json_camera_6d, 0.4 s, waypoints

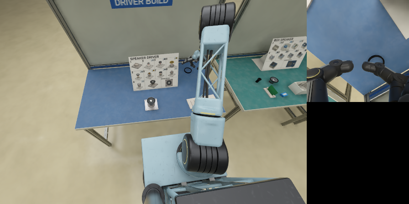R 388 -309 1108, 0 54 84, -79 -52 34, 18, tips 0 -22 158, 30 124 157, 0 19 160, -30 125 157. Base. Camera 916, 0 -52 -85
{"arm": {"position": [0.388, -0.309, 1.108], "rotation": [-0.618, 0.661, -0.426, -0.786, -0.519, 0.336], "gripper": 0.018, "thumb": [0.000, -0.022, 0.158], "index": [0.030, 0.124, 0.157], "middle": [0.000, 0.019, 0.160], "ring": [-0.030, 0.125, 0.157]}, "base": [0.000, 0.000, 0.000]}

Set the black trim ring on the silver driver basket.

{"arm": {"position": [0.390, -0.360, 1.189], "rotation": [-0.526, 0.726, -0.443, -0.850, -0.443, 0.284], "gripper": 0.018, "thumb": [0.000, -0.022, 0.158], "index": [0.030, 0.124, 0.157], "middle": [0.000, 0.019, 0.160], "ring": [-0.030, 0.124, 0.157]}, "base": [0.000, 0.000, 0.000]}
